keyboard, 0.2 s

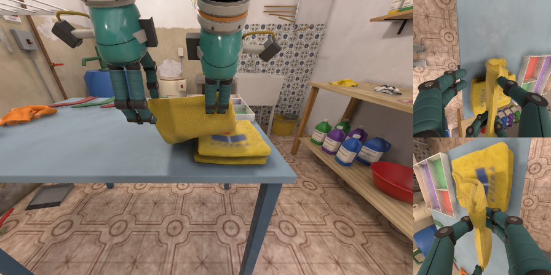R 18 86 308, -1 84 53, 0 53 -84, 4, tips 0 -14 147, 12 6 148, -12 7 148. L -110 80 281, 0 93 38, 1 -38 93, 54, tips 0 36 145, 12 -35 147, -12 -35 147. Base. Head 0 29. Camera 246, 0 48 88, 100 0 0

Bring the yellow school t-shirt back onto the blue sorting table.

R> d1 r12 w5 k2 x4 L> d2 r12 w4 k1
